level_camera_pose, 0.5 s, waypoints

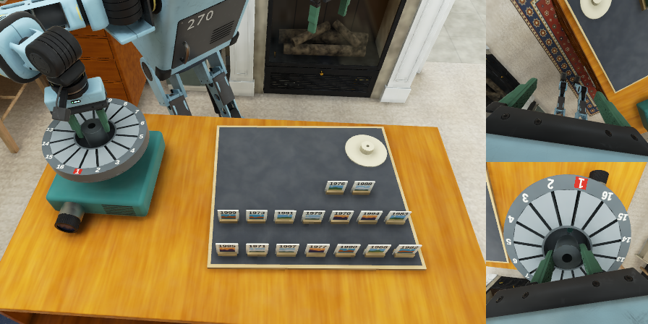R -342 617 563, 1 100 1, -95 1 -30, 47. L 221 534 874, 0 100 0, -75 0 -66, 110. Base. Camera 818, 0 80 60, 100 0 0
R415654391501600501405501470047 L555634469500600500425500434110 B500500500

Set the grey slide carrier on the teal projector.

R414656391501600501405501468037 L555634468
